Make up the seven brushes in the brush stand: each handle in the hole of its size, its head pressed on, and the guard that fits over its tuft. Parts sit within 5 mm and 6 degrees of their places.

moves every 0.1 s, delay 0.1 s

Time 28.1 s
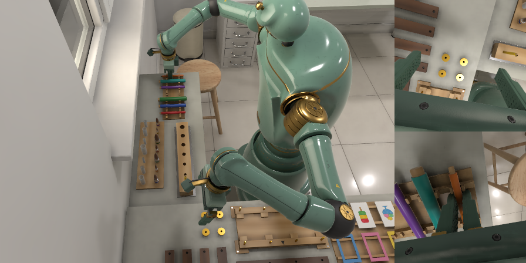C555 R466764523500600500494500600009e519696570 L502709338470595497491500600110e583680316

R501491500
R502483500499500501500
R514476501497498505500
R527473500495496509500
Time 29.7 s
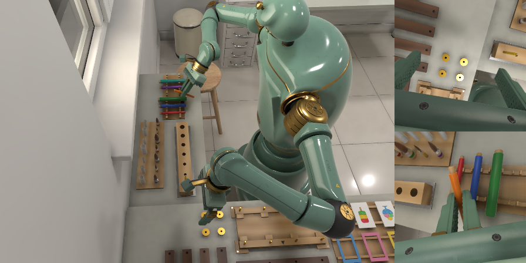C555 R482742472445574460458517589009e519703567 L502709338470595497491500600110e583680316

R502495443493494515500
R502495444492493515500
R502494444492493515500
R502494443492494515500
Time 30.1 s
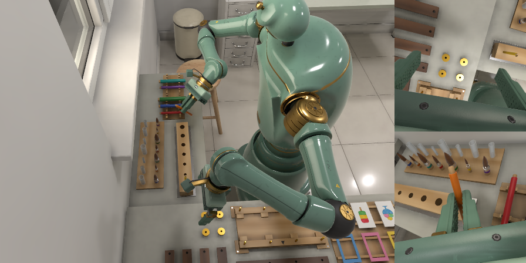C555 R483740447436556447446516583009e511715550 L502709338470595497491500600110e583679316

R503494443492494515500
R504494443493493515500
R503493444493493515500e496509457
R503494444493493515500e497506457
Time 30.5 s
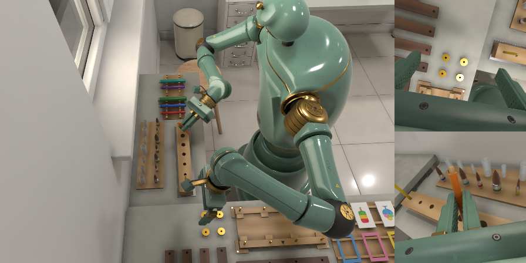C555 R484737419431532435434511575009e508724525 L502709338470595497491500600110e583679316

R504494445493493515500e499505457
R505494445493493515500e502504457
R504495446493494515500e504502457
R505499450493494513500e507501458
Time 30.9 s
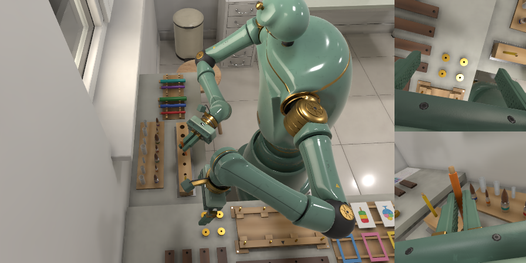C555 R485735398433512427427504568009e508726511 L502709338470595497491500600110e583680316

R504508463496496509500
R502514478499498504500
R501511491500499501500
hold
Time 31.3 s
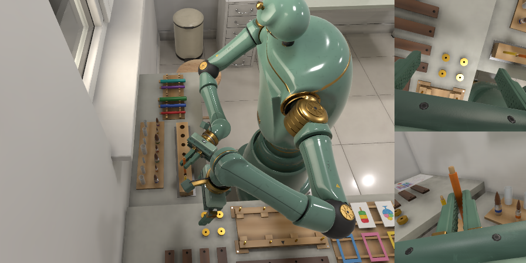C555 R487738384436500423423500564009e511727497 L502709337470595497491500600110e583679316

hold
hold
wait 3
R500501501
hold
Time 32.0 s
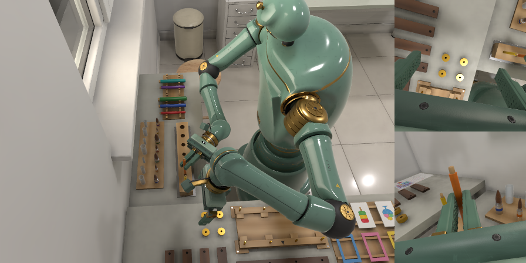C555 R487739384436501423423500564009e512727496 L502709337470595497491500600110e583679316

R500500500
hold
hold
R501502500
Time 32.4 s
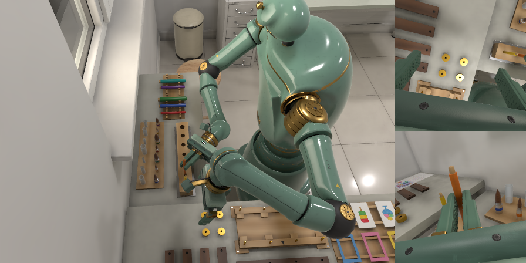C555 R486739384436501423423500564009e512728496 L502709337470595497491500600110e583679316

R501506500
R501507500
R501506500
hold
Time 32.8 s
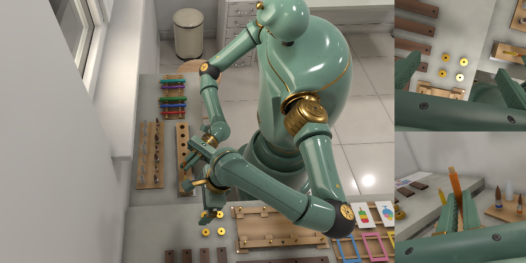C555 R487742384436501423423499564009e513729496 L502709338470595497491500600110e583679316

R500501501
hold
hold
R500506500
R500513500
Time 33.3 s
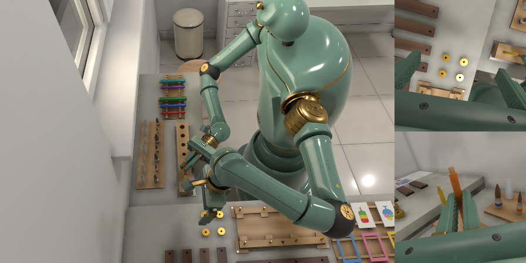C555 R487742384436501423423500564009e513729496 L502709338470595497491500600110e583679316

R501514500
R501512500500500500514
R501507500
hold
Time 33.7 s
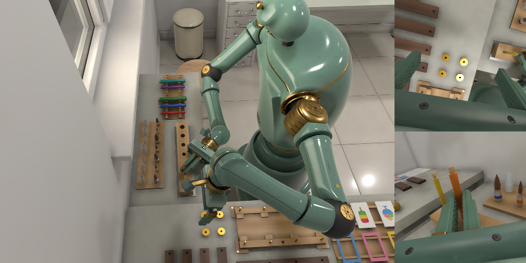C555 R487748384436501423423499564023e515731496 L502709337470595497491500600110e583679316

hold
R502500502
R508499510
R515498520500500499500
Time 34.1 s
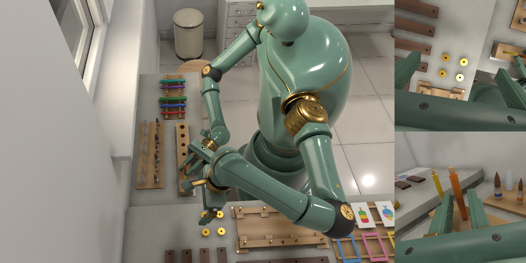C555 R487749385436501423423499564023e515732497 L502709337470595497491500600110e583679316

R512491528502503494500
R506485531505506489500e494499525
R501484531507506486500
R498488530508506485500
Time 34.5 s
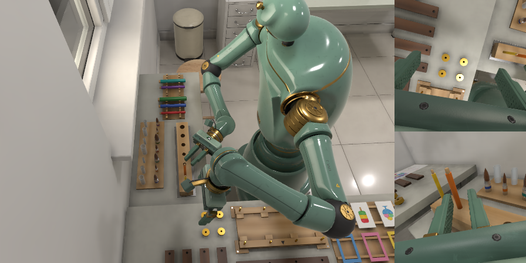C555 R492744397433512427427505568023e513732508 L502709338470595497491500600110e583680316

R496494532508507485500
R496499534508507485500
R496502535508507485500
R495502536508507484500
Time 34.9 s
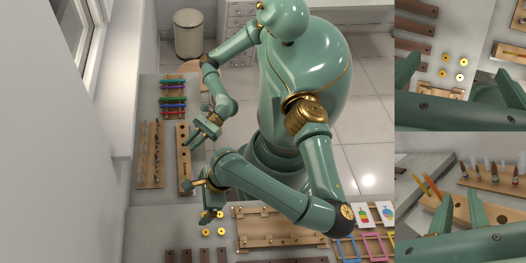C555 R490742409431533435435511575023e513732515 L502709337470595497491500600110e583680316

R495502536508507484500
R496503536508508485500
R497503536508508485500
R497502536508507484500e497494514
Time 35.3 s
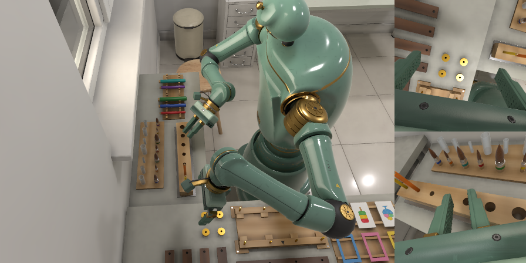C555 R488743426436558449448516584023e514732524 L502709338470595497491500600110e583680316

R496502537508507484500
R496502537508507485500
R497502537508507485500
R497502536508507484500
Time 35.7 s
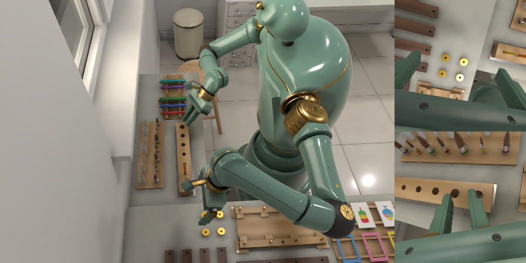C555 R487744440446574460458517589023e512729529 L502709338470595497491500600110e583680316

R496502534509508484500
R494503532509508484500
R491504528508507484500
R488505524508507484500
